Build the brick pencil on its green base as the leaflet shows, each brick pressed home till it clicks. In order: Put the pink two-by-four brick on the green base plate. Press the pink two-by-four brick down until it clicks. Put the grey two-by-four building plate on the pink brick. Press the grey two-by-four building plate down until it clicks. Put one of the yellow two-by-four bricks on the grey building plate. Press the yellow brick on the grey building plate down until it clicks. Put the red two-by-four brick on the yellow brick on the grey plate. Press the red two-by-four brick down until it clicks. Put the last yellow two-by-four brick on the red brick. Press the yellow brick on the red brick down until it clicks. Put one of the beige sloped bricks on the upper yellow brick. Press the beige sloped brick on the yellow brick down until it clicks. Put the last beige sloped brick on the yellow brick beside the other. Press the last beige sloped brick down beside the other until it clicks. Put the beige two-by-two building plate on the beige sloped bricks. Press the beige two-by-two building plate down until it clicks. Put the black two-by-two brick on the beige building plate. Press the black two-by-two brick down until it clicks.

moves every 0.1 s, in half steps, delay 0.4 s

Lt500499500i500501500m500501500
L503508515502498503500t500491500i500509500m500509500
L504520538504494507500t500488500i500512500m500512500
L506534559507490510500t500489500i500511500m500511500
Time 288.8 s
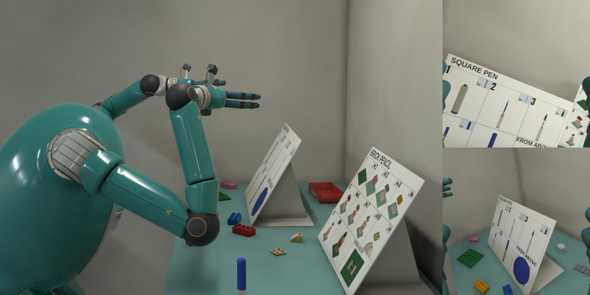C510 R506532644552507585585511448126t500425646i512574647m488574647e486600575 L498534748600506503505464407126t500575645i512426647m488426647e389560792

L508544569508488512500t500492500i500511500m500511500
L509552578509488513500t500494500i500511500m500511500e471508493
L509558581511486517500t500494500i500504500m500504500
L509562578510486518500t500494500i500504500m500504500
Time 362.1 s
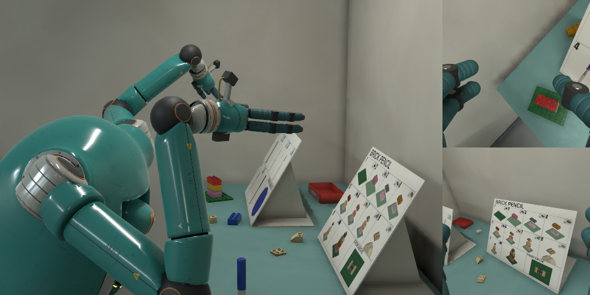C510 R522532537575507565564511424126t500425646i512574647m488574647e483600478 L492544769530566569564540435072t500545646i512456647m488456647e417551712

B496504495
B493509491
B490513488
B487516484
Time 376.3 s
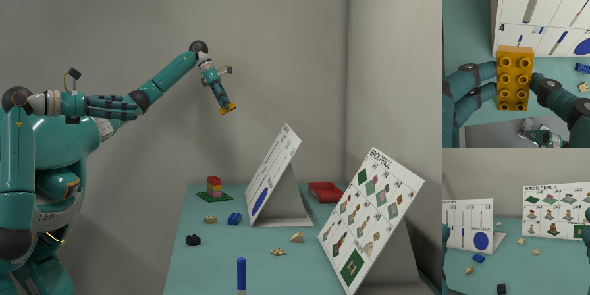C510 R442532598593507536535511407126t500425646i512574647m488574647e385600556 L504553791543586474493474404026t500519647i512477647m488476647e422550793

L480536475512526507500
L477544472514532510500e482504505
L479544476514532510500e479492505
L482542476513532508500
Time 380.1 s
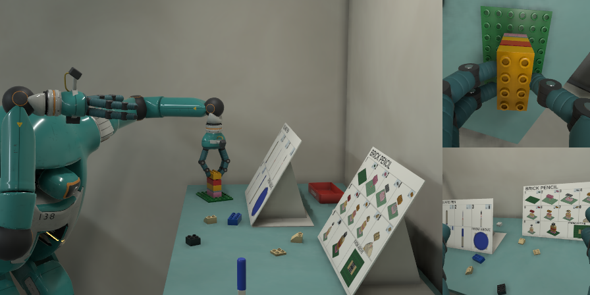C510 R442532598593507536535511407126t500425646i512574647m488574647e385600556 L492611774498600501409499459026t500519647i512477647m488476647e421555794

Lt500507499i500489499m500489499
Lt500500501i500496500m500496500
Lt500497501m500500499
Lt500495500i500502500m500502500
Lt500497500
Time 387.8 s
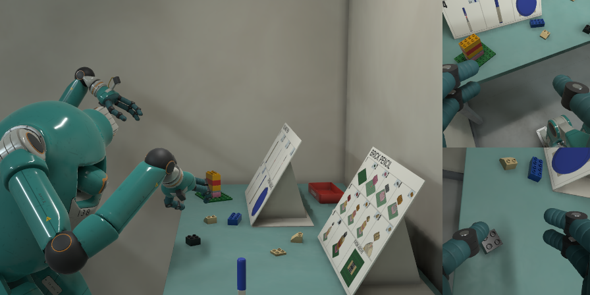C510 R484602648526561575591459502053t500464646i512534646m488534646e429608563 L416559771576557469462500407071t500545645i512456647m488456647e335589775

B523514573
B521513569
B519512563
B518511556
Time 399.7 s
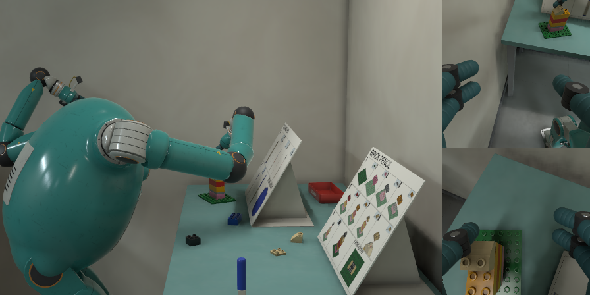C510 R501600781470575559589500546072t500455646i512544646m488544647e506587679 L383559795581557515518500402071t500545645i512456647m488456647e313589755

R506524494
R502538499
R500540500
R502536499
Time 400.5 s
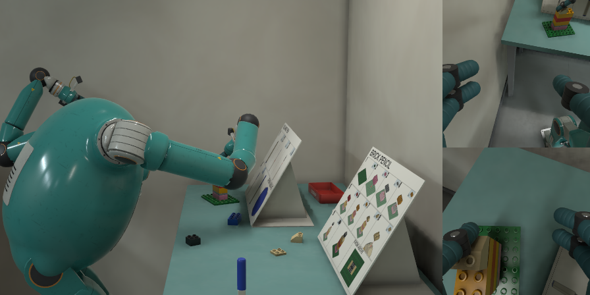C510 R505609777469575559589500546072t500455646i512544646m488544647e506593675 L383559795581557515518500402071t500545645i512456647m488456647e313589755

R500462500
hold
R500500500
hold
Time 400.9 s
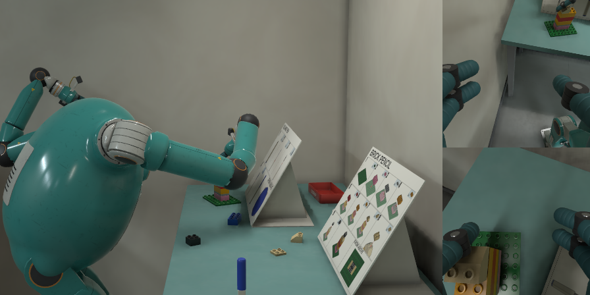C510 R505604777470575559589500546072t500455646i512544646m488544647e507590675 L383559795581557515518500402071t500545645i512456647m488456647e313589755

R500498500497500499500
R502490496487504492500
R506480491476506482500
R512480485469508480500
R515486480469508480500e506438520
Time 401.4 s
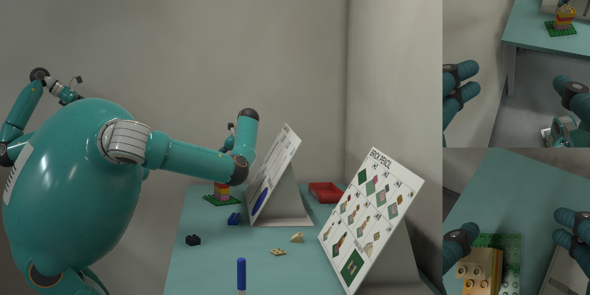C510 R505602777470575559589500546072t500455646i512544646m488544647e507589676 L383559795581557515518500402071t500545645i512456647m488456647e313589755

R516492477469508480500
R516496477469508480500
R512502482469508480500
R507506488471506481500
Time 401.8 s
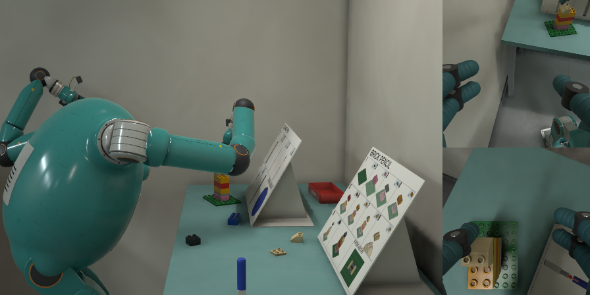C510 R507599773484589543591496542072t500455646i512544646m488544647e509577680 L383559795581557515518500402071t500545645i512456647m488456647e313589755

R504508495482504488500
R500510500494502494500
R500514500
R500516500
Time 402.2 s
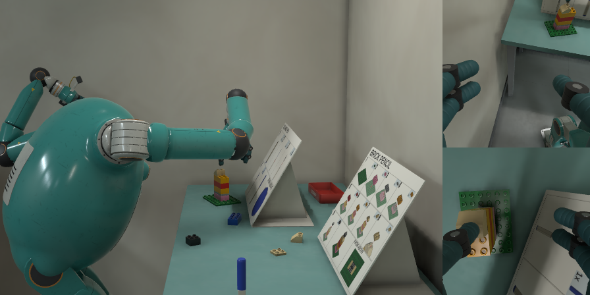C510 R510599769498597525592492538072t500455646i512544646m488544647e507568686 L383559795580558515518500402071t500545645i512456647m488456647e313589755

R500522500
R500522500
hold
R503520501499500498500
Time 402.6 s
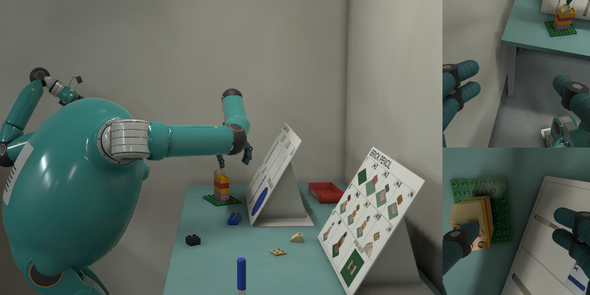C510 R510601769501598520592491537071t500455645i512544646m488544647e506568687 L383559794581557515518500402071t500545645i512456647m488456647e313589755

Rt500498501
hold
R501520502t500497501
R501528502
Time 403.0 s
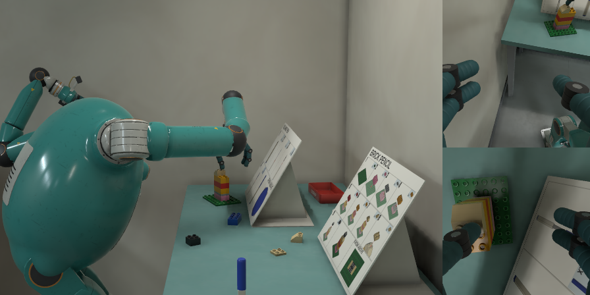C510 R510602769500598520592492537070t500456645i512544646m488544647e506569687 L382559794581557515518500402071t500545645i512456647m488456647e313589755

R501536504
R502536503t500496502
R504530502
R503508501t500495502
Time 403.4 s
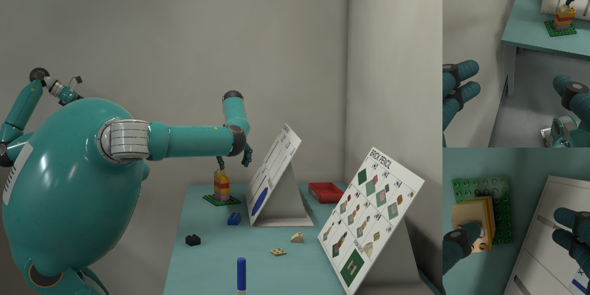C510 R510602769500598519592493538070t500456645i512544646m488544647e506569687 L383559794581557515518500402071t500545645i512456647m488456647e313589755

R504486499t500494502
R503484501
Rt500498501
R499496498t500502499
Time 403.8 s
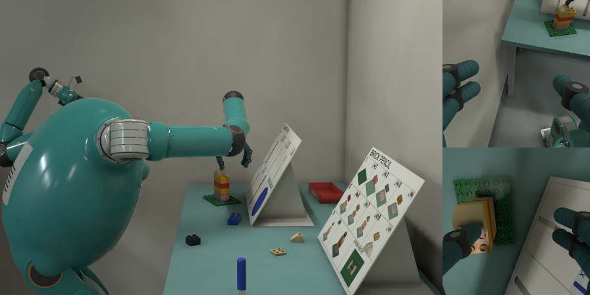C510 R510602769499598519592494538070t500456645i512544646m488544647e506569687 L383559794580557515518500402071t500545645i512456647m488456647e313589755

Rt500503499
R502496499t500503499i500496500m500496500
R505478489502504499500t500510500i500495500m500495500
R508458473504508499500t500505500i500495500m500495500
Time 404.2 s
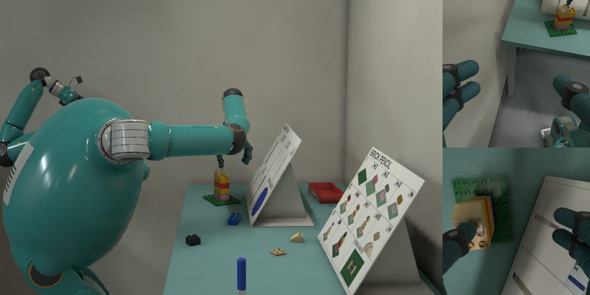C510 R510600769501598519592492538075t500452647i512544646m488544647e506568687 L383559794581557515518500402071t500545645i512456647m488456647e313589755

R514458442510514501500t500505500i500495500m500495500e535496438
R521472416514522500500t500500499i500499500m500499500e549496402
R523482398516528499500t500506499i500496500m500496500e547504384
R521484392516530499500t500503500i500497500m500497500
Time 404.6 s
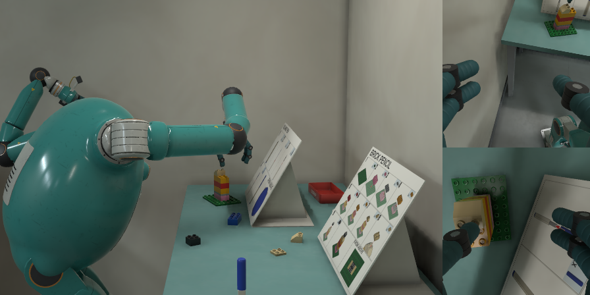C510 R511595766503598521593490535063t500460646i512540646m488540647e508566685 L383559795581557515518500402071t500545645i512456647m488456647e313589755

R519482393515528497500t500506500i500495500m500495500
R519482393516530494500t500500501i500499500m500499500
R518482391514532495500t500499500e507490375
R518482391512532497500e498478376
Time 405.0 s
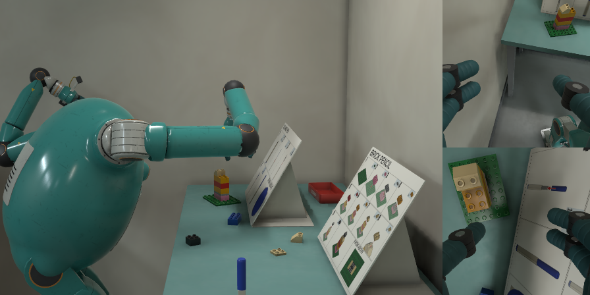C510 R515590748508595530597486518057t500463645i512537647m488537647e517568661 L383559794581557515518500402071t500545645i512456647m488456647e313589755

R519480393511532495500e489484387
R519482396511532495500
R523482398508536494500
R525484401507536496500
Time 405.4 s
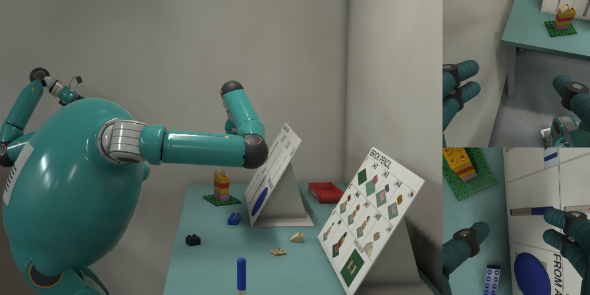C510 R520585722522590538598481489054t500464645i512535647m488535647e519567634 L383559795581557515518500402071t500545645i512456647m488456647e313589755

R525488408507536496500
R527492414506538494500
R528498421506538494500
R529506425504536495500
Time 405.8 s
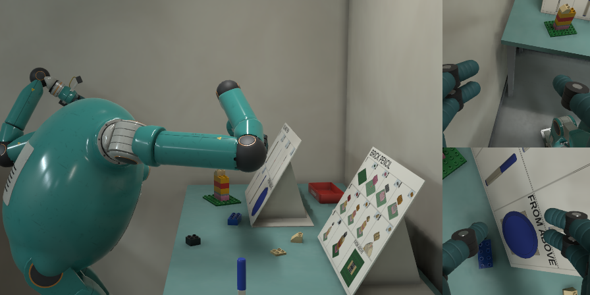C510 R524581702534586538592478466054t500464645i512535647m488535647e513565612 L383559794581557515518500402071t500545645i512456647m488456647e313589755

R531512431504536495500
R530518437506538494500
R531524443506538494500
R532530447504538492500
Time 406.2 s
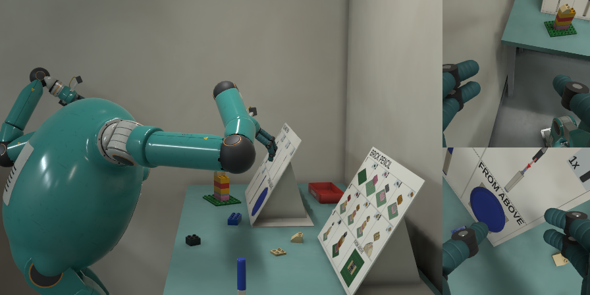C510 R530580683548582531578477441054t500464645i512535647m488535647e505562596 L383559795581557515518500402071t500545645i512456647m488456647e313589755

R531538450504538492500
R529544454504536492500
R530552458505536489500
R528558462504536488500
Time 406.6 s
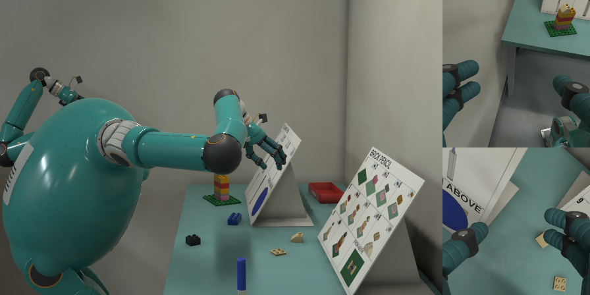C510 R537584670558579519557477421054t500464645i512535647m488535647e497561587 L383559795581557515518500402071t500545645i512456647m488456647e313589755

R527566465504536488500
R526572468504534485500
R524576474504532485500
R520574479503528486500
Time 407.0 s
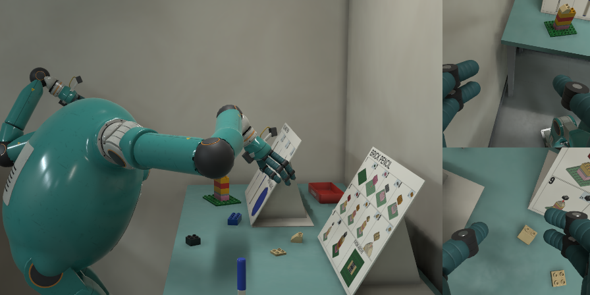C510 R544595659567574504531477408054t500464645i512535647m488535647e495565584 L383559795581557515518500402071t500545645i512456647m488456647e313589755

R513566487501520490500e496566512
R507552493500510493500e491562511
R502530496499506496500
hold
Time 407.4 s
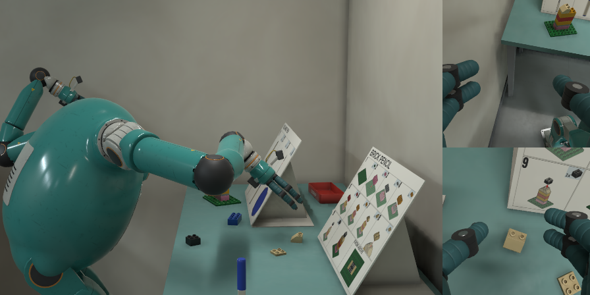C510 R551612652574566487502479402054t500464645i512535647m488535647e495578586 L383559795581557515518500402071t500545645i512456647m488456647e313589755

R500500500
hold
hold
hold
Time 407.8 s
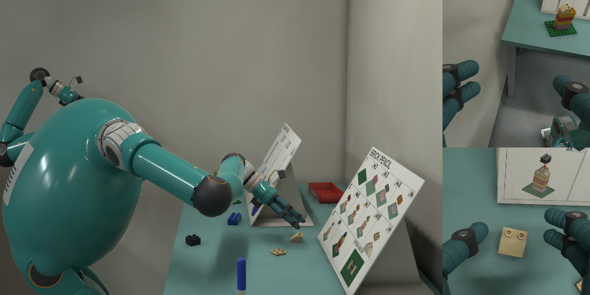C510 R552619651575564483496479402054t500464645i512535647m488535647e494586587 L383559794581557515518500402071t500545645i512456647m488456647e313589755

R503512498e493518500
R506526498e485536503
R504536499e482546505
R502536499500500500500e480548506
R500528500e483540504
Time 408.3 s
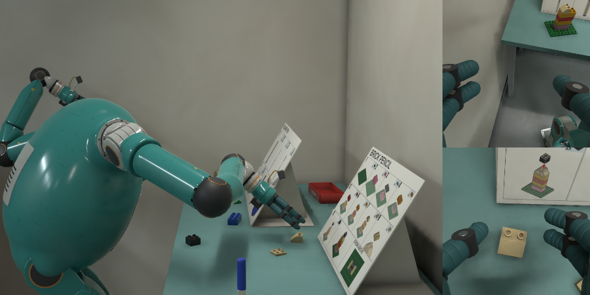C510 R552620650575564483496478402054t500464645i512535647m488535647e493588587 L383559795581557515518500402071t500545645i512456647m488456647e313589755

R500518500e488526503
R500510500e492514503
hold
hold
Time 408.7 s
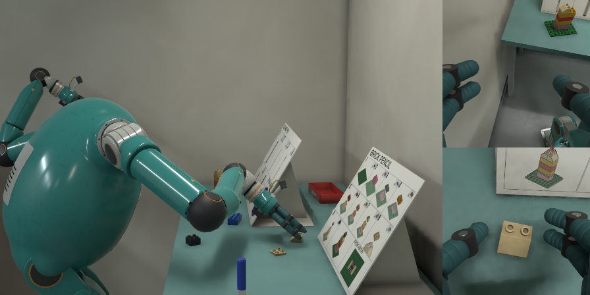C510 R552628650575564483496478402054t500464645i512535647m488535647e489597589 L383559795581557515518500402071t500545645i512456647m488456647e313589755

hold
Rt500499500m500489500
Rt500502500m500485498
Rt500514501m500485498
Rm500486497
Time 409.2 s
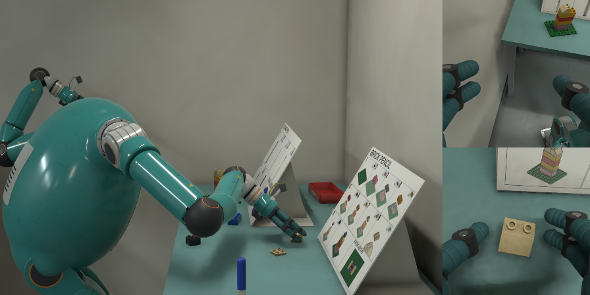C510 R553629650575564483496479402053t500464645i512535647m488535647e488599589 L383559795581557515518500402071t500545645i512456647m488456647e313589755

Rt500511500m500487498
Rt500507500m500488498
Rm500487497
hold
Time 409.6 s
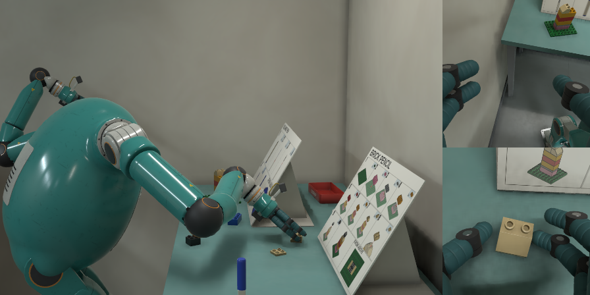C510 R552629650575564483496479402036t500474646i512535647m488519645e488599589 L383559795581557515518500402071t500545645i512456647m488456647e313589755

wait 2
R500476500500496500500e496506498
R500448500500488500500e496496493
R498424504500480500500e500466478
R497412507500472500500
